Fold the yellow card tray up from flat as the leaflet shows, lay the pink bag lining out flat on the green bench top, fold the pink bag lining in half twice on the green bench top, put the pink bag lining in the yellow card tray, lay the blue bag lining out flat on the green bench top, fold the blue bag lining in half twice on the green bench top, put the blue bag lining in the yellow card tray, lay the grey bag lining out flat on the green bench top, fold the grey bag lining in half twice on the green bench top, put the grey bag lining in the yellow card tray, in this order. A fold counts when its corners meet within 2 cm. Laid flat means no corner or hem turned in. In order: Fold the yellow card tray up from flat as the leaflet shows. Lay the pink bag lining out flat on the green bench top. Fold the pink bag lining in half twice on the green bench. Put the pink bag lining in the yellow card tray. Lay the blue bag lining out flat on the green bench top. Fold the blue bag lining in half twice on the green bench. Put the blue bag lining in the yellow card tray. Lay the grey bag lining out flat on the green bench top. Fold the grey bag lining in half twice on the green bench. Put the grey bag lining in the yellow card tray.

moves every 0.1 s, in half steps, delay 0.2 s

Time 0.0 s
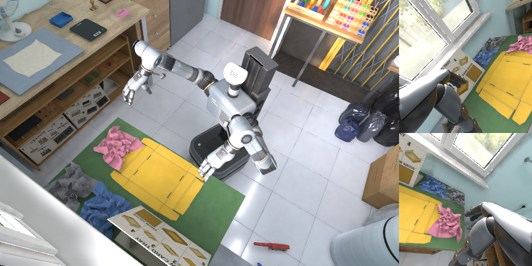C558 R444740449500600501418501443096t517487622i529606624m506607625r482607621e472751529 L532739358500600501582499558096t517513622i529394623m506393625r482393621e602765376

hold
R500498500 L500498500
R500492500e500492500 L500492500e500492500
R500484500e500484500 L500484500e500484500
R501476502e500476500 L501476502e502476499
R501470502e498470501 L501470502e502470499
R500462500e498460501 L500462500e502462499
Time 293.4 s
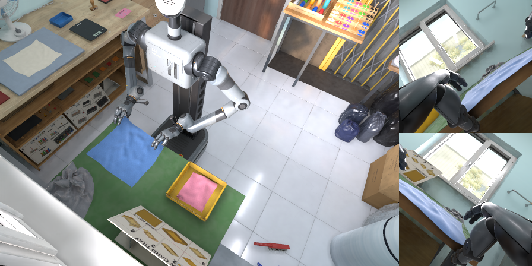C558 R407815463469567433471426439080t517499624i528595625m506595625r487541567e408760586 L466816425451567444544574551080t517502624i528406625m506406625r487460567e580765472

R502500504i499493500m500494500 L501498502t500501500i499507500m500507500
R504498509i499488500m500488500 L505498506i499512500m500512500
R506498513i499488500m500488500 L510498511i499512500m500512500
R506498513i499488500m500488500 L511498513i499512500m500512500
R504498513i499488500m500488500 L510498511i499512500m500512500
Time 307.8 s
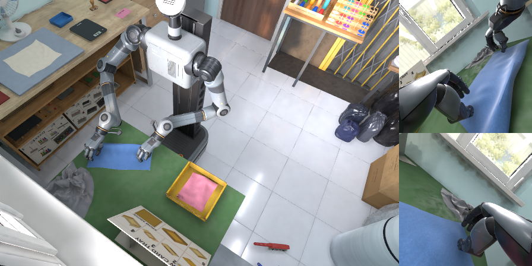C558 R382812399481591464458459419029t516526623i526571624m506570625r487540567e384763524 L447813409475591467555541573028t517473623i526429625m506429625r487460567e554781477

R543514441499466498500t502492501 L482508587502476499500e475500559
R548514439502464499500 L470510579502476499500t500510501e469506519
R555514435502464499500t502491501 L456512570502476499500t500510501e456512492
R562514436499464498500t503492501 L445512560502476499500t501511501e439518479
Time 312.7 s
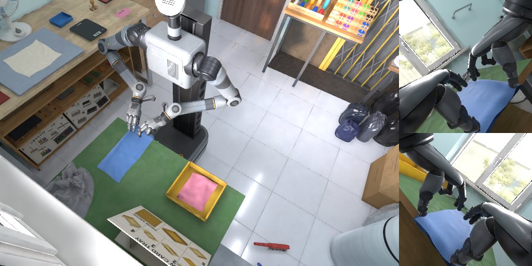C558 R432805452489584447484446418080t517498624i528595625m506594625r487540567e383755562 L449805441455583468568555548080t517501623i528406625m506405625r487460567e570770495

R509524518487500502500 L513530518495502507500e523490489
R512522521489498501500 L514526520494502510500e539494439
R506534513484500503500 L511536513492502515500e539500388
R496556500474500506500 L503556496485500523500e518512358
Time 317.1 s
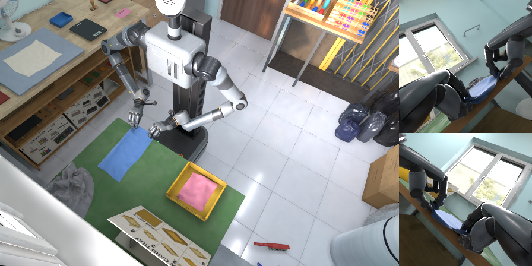C558 R430815456486567427487426434000t517535622i524551624m506550623r487540561e385758563 L453815441439567458555574538001t517466622i524448624m506450623r487460562e578768474

Rt501517494i499490496m500492496 Lt500494499i500505499m500503500r500499499
Ri499489496 Lt500493499r500499498
Rt501516495m500492497r500501499 Li500505498m500503499r500499497
Rt502517494m500492496 Lt500494499
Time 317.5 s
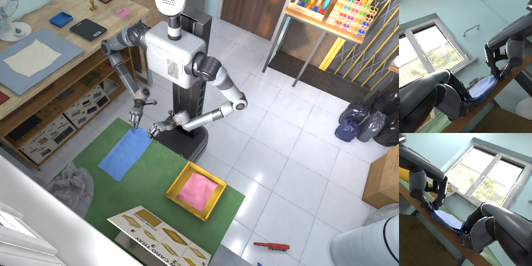C558 R430814456486567427487426434000t517535623i524550625m506549623r487541558e385758563 L453815441439567458555574538001t517467623i524449625m506451624r487458560e578768474

Rt502518494i499489495m500491496r500501499 Lt500492498i500506498m500503499r500500499
Rr500501499
Lt500494498i500505498e500498478
Rt501515495i499490496m500492496 Lt501492498i500506498m500503499e499496456
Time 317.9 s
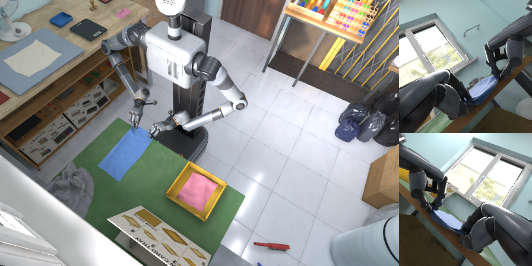C558 R430814456486567427487426434000t517534623i524549625m506549624r487542557e384758563 L453815441439567458555574538000t517467623i524449625m506451624r487458558e578768474

Rt501512496i499492497m500494497r500500501 Lt501491498e496494446
R496492493505502497500 L495490494505500496500t501490497m500504498r500500499e500494462
R489468483515502495500t500507498i500494498m500496499r500499502 L489466486510498488500t500492498m500503499e505496502
R482452473522500489500t500506499i500495498m500497499r500499503 L482450473517498485500r500500501e501504539
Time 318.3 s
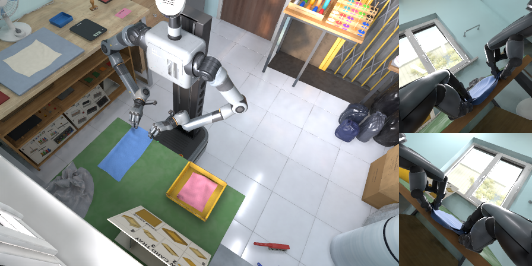C558 R430814456486567427487426434000t517534623i524549625m506549624r486543557e384757563 L453814441439568458556574538000t517468624i524450625m506452624r487458558e578766465

R473446462520500486500r500499503 L475444459523498487500e489514550
R473454458520500481500t501509498i500495498m500498499 L475450457526500490500t500490498r500501503e481520529
R473456458519502480500t501511497m500497498r500500499 L475452457526498494500t501489497i500505498m500503498e477518480
R472454456520502477500i500495498m500496498 L472456456528498493500t501488497i500506498m500504498e476508427
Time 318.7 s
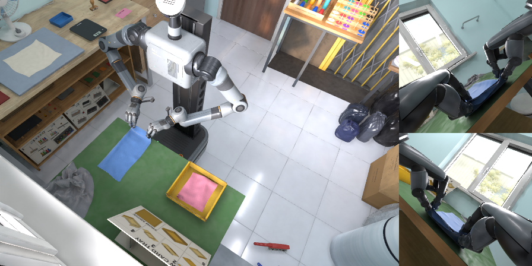C558 R426805450492578438481438424000t517532624i523547624m506547624r487542560e380751563 L449805435447579468562562549000t517468624i524451624m506453624r487458558e576768472

R469454455520502477500t501512497r500501498 L471458454531498490500t501487496
R467456451522504476500r500501498 L469458450532498489500t501486496i499507497m500505498
R467460450524506475500t501511497m500497499e465460450 L469462450532496489500t501484495i499508497m500506497r500500499
R467464450523506473500t501513496i500494498m500496498e465454446 L468464449532494489500t501483495i499508497
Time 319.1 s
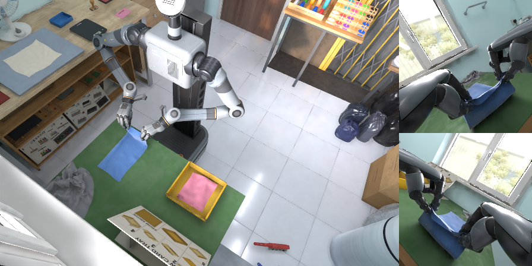C558 R420796441506587451471454416000t517533624i523547624m506546623r487542558e374745556 L443796425452587485565546561000t517468624i524451624m506453624r487459560e570768453

R464470449521508474500t501515495i499493497m500495497r500500499e470456448 L467468447533492491500t501482494i499509496r500499499
R463472447521510474500t502517495i499492497m500494497 L465472446533492491500t501481494i499510496m500507496r500499499
R463476447521510474500t502519494i499491496m500493496 L467474445531490491500t502480493r500499499
R463478447521510474500t502519493i499490496 L467476445531490491500t502479493m500508496
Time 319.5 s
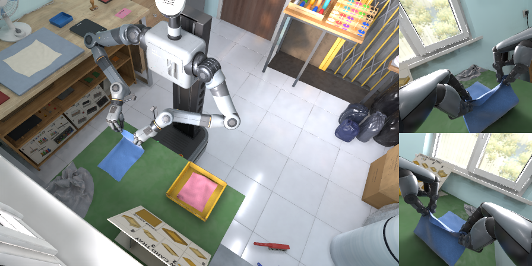C558 R413789430521591464460475412000t517534624i524548624m506546624r486543557e367736545 L436789415459591505564525572000t517467624i524451624m506454624r487458559e560764435

R463478447521512474500t502520493m500492496 L467478445531490491500t502478492i499511495m500508495r500500499
R464480449522512476500i499489495 L467480445531490491500t502477492r500500499
R474484464514508484500 L477484462522492494500r500500498
R490492485505504493500t502521492m500492495 L490492485
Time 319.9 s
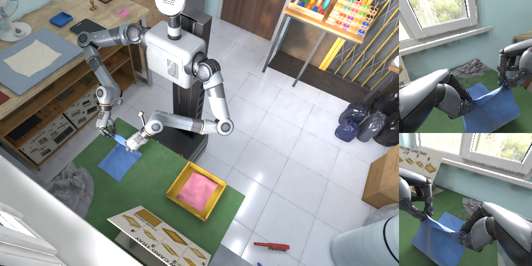C558 R405785419536590476451497413000t517534624i524548624m506546624r486543556e364729534 L429785404464590524560503580000t517467624i524451624m506454624r487458558e548761424

R500498500t502517494i499491496m500494496 Lt502481494i499510496m500507497r500499499
Rt501511497i499494498m500496498 Lt501487496i499507497m500504498
Rt501510497m500497498 Lt501489497
hold
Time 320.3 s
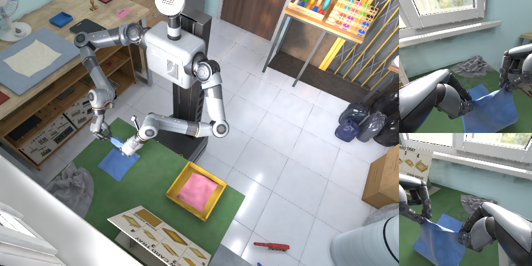C558 R403783415540589479448504415000t517534623i524549624m506546624r486543556e364727532 L427783400465589529558496582000t517467624i524451625m506454624r486457556e546760422

L499500498m500504498
hold
hold
hold
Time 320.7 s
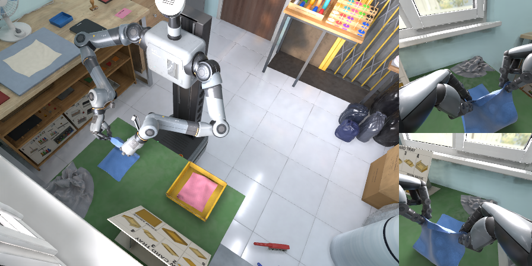C558 R403783415540589479448504415000t517534624i524549624m506546624r486543556e364728532 L427783400465589529558496582000t517467624i524451624m506453624r486457556e546760422

hold
hold
R496526478514500491500e501494462 L497526466514500491500
R492554455525500483500 L493554435525498483500
R486568440531500481500t501511497m500496498 L486568420531498481500t501487496
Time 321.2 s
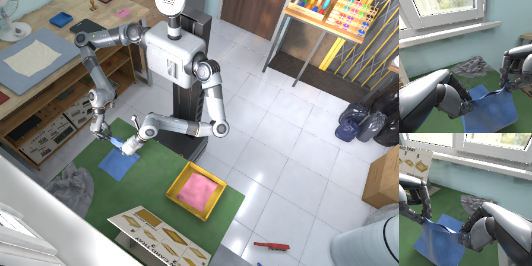C558 R403784415541589480448505415000t517534624i524549624m506546624r486543556e364727529 L427784400466589530558495581000t517467624i524451624m506453624r486457556e544759421

R480572441531500482500t501513496i499493497m500495498 L480574423531500481500t501485496i499508497m500506497
R474572446530500483500t501515495i499492496m500494497 L475574434528500480500t501483495i499509497
R470574452526500485500t501517494i499490496m500493496 L473576444524500481500t501482494i499510496m500507496
R474564464517500489500t502519494 L477564458514500489500t502480493i499511496m500508496
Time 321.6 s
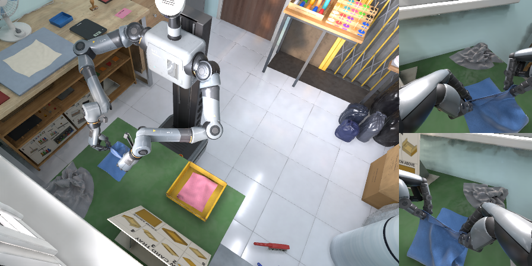C558 R400798404553585500451531418000t517534624i524549624m506546624r486543556e369730509 L424798384478584549555469578000t517467624i524450625m506453624r486457556e529755415

R481550474t502521492i499488495m500492495 L484550472506498495500t502477492i499511496m500509495
R489528487 L493528486
hold
Rt502518494i499490496m500493496 Lt502480493i499509496m500507496
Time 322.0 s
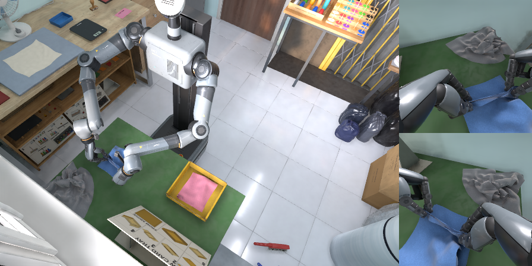C558 R396811396559580509454543422000t517534624i524548624m506546624r486543556e375735499 L419811377484580558552457574000t517467624i524452624m506454624r486457556e517754415

Rt501512497i499493498m500496498 Lt501486496i499506498m500504498
Rt501510497i500494497m500497498 Lt501488496i500505498
Rt501511497m500496498 Lt501486496
R498500501t501514496i499492497m500495497 Lt501484495i499507497m500505496
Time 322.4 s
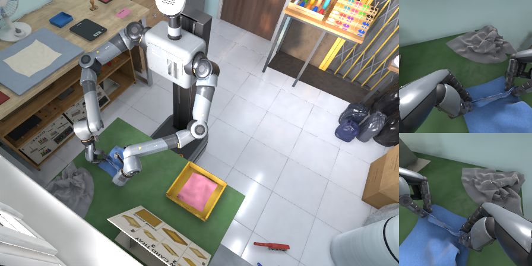C558 R396811396558581509453542422000t517534624i524549624m506546624r486543556e375735499 L419811377484580557552457574000t517467624i524452624m506453625r486457556e518754415

Rt501515495m500494497 Lt501482494m500506496
R498498501t501514495m500495497 L502498499498500501500t501483495m500505497
R497496499495500504500t501508497i500500499m500503499r500499503 L501496497493500504500t501490497i500498500m500498499r500502503
R496492495488500508500t500498499i501512501m500515500r500499505 L496492493488500508500t500500498i501487502m500486500r500501505
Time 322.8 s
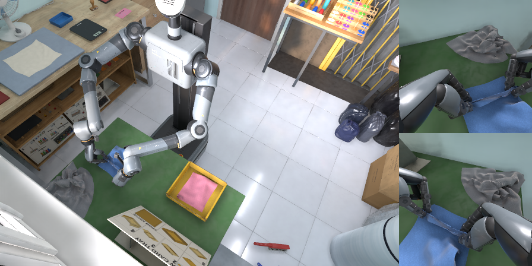C558 R396811396558581509453542422000t517534624i524549624m506546624r486543556e375735499 L419811377484581557552458574000t517467624i524453624m506453624r486457556e518754415

R489488486481500511500t500492500i501514500m500520501r500497508 L490486485484500512500t500506499i502480502m500483500r500503508
R485480478478500515500t500490500i502518499m500518501r500498507e492494511 L488478479478500515500t500509500i502481500m500481500r500502508
R490468485477498520500i501513500r500499505e485488519 L490468489470502512500t500508501i501486500m500489501r500501505
R499456498477498527500t500497500i501507500m500503500 L500458500467502509500i500496499m500495500r500500503
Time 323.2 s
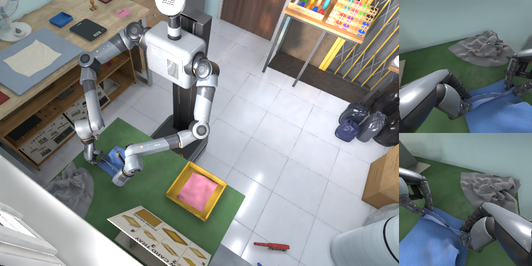C558 R394809394553585501451531419013t517531623i525559625m506562624r487540563e374734502 L418809374479585549554469578013t517469623i525440626m506440624r487459563e521755415

R506452513478496528500i500501500 L506452513466504508500t500501500e546504502
R506456530480492528500r500500501 L519456524467504505500e551502504
R505470556484488528500 L534470542469506500500
R503480579490484529500 L550482558471508494500
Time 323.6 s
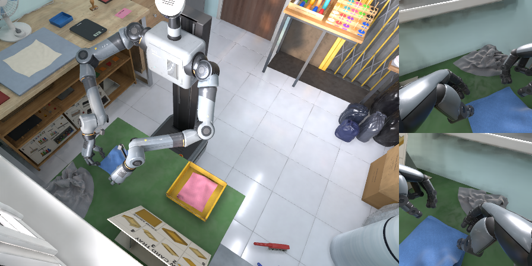C558 R393800394536593487449508414025t517526623i525568625m506567624r487540566e369732510 L418800374474592528557492581026t517474623i525432625m506432624r487460567e531756416

R503486597493480528500 L561486566471508492500
R503488603493478528500 L565488570471510492500
R503490603496478529500 L565490570473510491500
R503492603496480529500e492468588 L565492570475510490500
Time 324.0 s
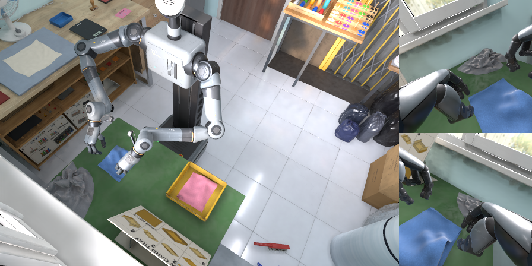C558 R393796411517597483460491409025t517526623i525568624m506567624r487540567e365730528 L429796385478597507562508578025t517474623i525432625m506432624r487460567e546759421

R501492602496480529500e496460589 L565492569475508490500
R502494590496482524500 L557494561476508492500
R501496553498488514500 L533498535486504494500
L512502510
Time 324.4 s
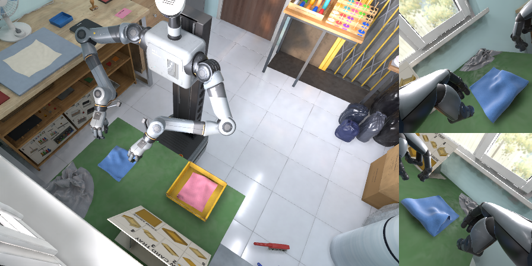C558 R393794432499598480477480405025t517526623i525568624m506567624r487540567e364723547 L443794399483598489568519571025t517474623i525432625m506432624r487460567e560758427

hold
hold
R501500502 L500500500
hold
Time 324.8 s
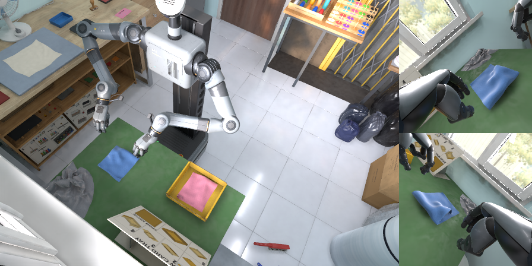C558 R393794436496598479482479404025t517526623i525568624m506567624r487540567e364722548 L446794402485598485569521569025t517474623i525432625m506432624r487460567e561758428

L501498502
hold
hold
hold
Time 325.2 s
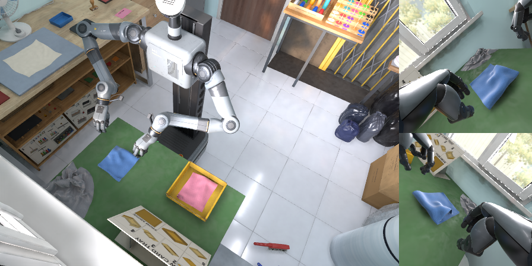C558 R393793437496598479482479404025t517526623i525568624m506567624r487540567e364722549 L446793402485598485569521570025t517474623i525432625m506432624r487460567e561758428

hold
L462508494496494502500t500505500i500495500m500496500e459520493
L420518486492486506500t500510500i501490500m500490500e416540492
L399522480490484507500t500515500i501485500m500485500
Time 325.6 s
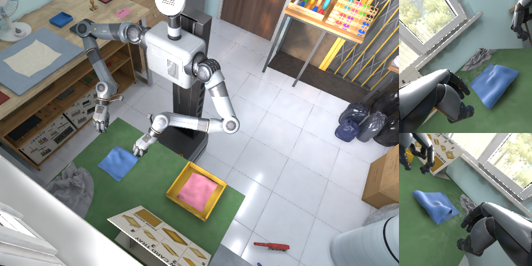C558 R393793437496598479482479404025t517526623i525568624m506567624r487540567e364722548 L445794402485598485568521570025t517474623i525432625m506432624r487460567e557760428

R497502499 L402524481490484507500t500517500i502483500m500483500
L404522482491482509500t500519500i502482500m500482500
L410524484491482509500
L434532488492488506500t500508500
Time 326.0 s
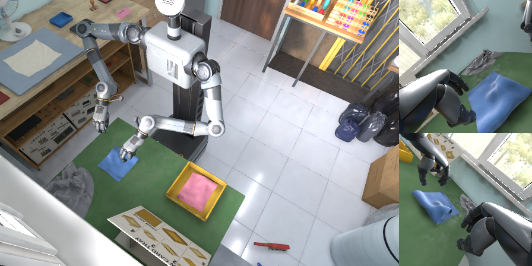C558 R393794437496598480482479404025t517526623i525568624m506567624r487540567e364722548 L424799398483596477559529576059t517490624i527415625m506415624r487460567e535768428

L462544494495494504500
L485550496e486506507
L502548504
L522528527498500501500
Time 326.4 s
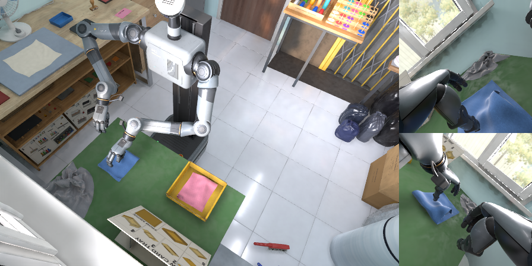C558 R393794437496598480482479404025t517526623i525568624m506567624r487540567e364722548 L412806396482594472552534579079t517501624i528406625m506406624r487460567e524771431

L535510554
L545510569498500501500e545514525
L548508570t500506499e547512524
L549508569e546512526
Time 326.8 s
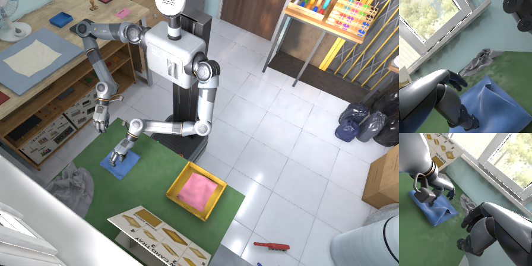C558 R393793437496598479482479404025t517526623i525568624m506567624r487540567e364722548 L417810403481594471551535579074t517496624i528406625m506405624r487460567e530773434

L547508568498500501500t499508499e543512528
L548508570t499509499e541510529
L548508570t499510499e539510530
L548510570497500499500t500511498e539508530
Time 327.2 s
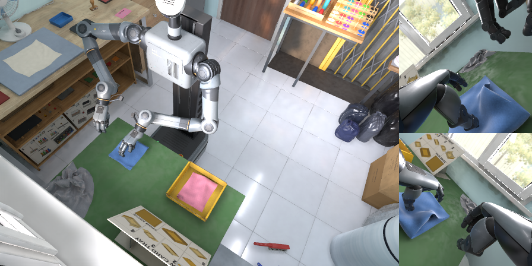C558 R393794437496598479482479404025t517526623i525568624m506567624r487540567e364722548 L426810417479593470551536578074t517496624i528406625m506405624r487460567e540776440

L545504565e535506527
L531476545496500502500t500511498e524502517
L517446525491500504500e512498507
L530452543481500511500t500501500e524496513
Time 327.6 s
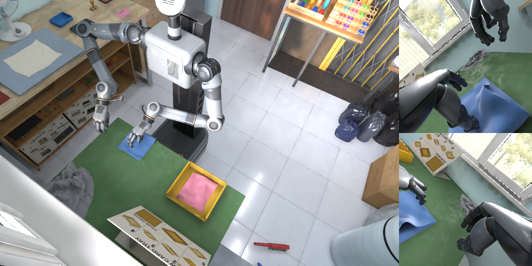C558 R393794437496598479482479404025t517526623i525568624m506567624r487540567e364722548 L435809431479593469551537578080t517502623i528406625m506405624r487460567e547777445

L548486572474498515500t500495501e539498525
L547518568475498517500t500494501e535500525
L529540546480500514500t500495501
L520552532483500511500
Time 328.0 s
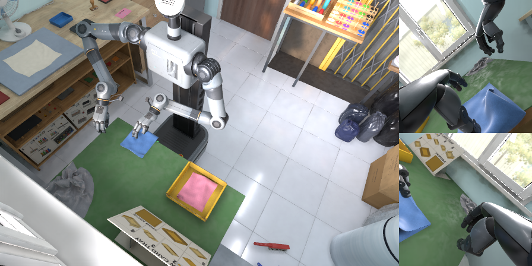C558 R393794437496598480482479404025t517526623i525568624m506567624r487540567e364722548 L442802442472585456546552572083t517505623i528406625m506405624r487460567e553776449

L517554525485500510500
L508562512477500513500
L497566495475502517500
L482546471483502511500
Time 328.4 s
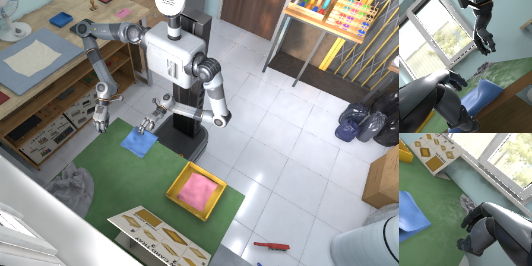C558 R393794437496598480482479404025t517526623i525568624m506567624r487540567e364722548 L446812448464576445541565564079t517501623i528406625m506405624r487460567e553777452

L471516454e472500480
L479486466e488496479
L491468486e500494487
L500474500
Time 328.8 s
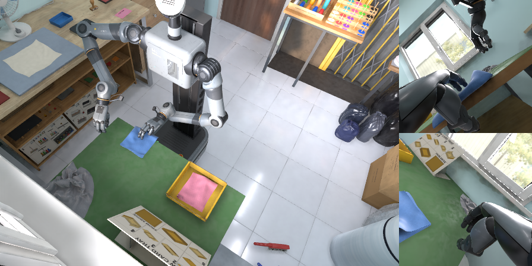C558 R393793437496598480482479404025t517526623i525568624m506567624r487540567e364722548 L442820441459567438537575556079t517501624i528406625m506405624r487460567e548778449

hold
hold
hold
Lt500499500
